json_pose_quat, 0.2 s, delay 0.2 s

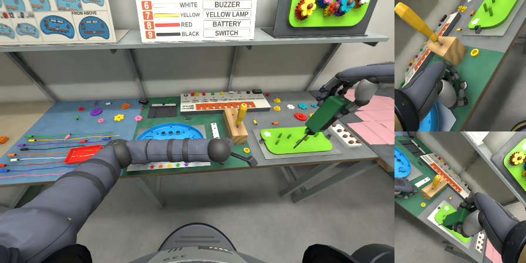R 419 -361 301, -1 0 -100, 97 23 -1, 35, tips 15 21 124, 20 71 125, 3 71 125, -12 71 121, -28 67 109. L 444 -122 7, 3 -1 -100, -91 42 -3, 17, tips 17 -25 107, 17 -69 108, 6 -44 74, -10 -40 66, -22 -39 60. Base. Head 0 49. Camera 129 -1 534, 66 0 -75, 0 -100 0
{"right": {"position": [0.419, -0.361, 0.301], "rotation": [0.003, -0.622, -0.783, 0.002], "gripper": 0.035, "thumb": [0.015, 0.021, 0.124], "index": [0.020, 0.071, 0.125], "middle": [0.003, 0.071, 0.125], "ring": [-0.012, 0.071, 0.121], "little": [-0.028, 0.067, 0.109]}, "left": {"position": [0.444, -0.122, 0.007], "rotation": [0.008, -0.539, 0.842, -0.013], "gripper": 0.017, "thumb": [0.017, -0.025, 0.107], "index": [0.017, -0.069, 0.108], "middle": [0.006, -0.044, 0.074], "ring": [-0.010, -0.040, 0.066], "little": [-0.022, -0.039, 0.060]}, "base": [0.000, 0.000, 0.000], "head": [0.000, 0.851]}

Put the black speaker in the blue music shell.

{"right": {"position": [0.419, -0.361, 0.302], "gripper": 0.020, "thumb": [0.016, 0.063, 0.107], "index": [0.020, 0.047, 0.117], "middle": [0.005, 0.058, 0.121], "ring": [-0.012, 0.065, 0.120], "little": [-0.027, 0.067, 0.109]}, "left": {"position": [0.444, -0.123, -0.002], "rotation": [0.008, -0.537, 0.844, -0.013], "index": [0.017, -0.070, 0.108], "middle": [0.006, -0.044, 0.075], "little": [-0.021, -0.040, 0.060]}, "head": [0.002, 0.848]}
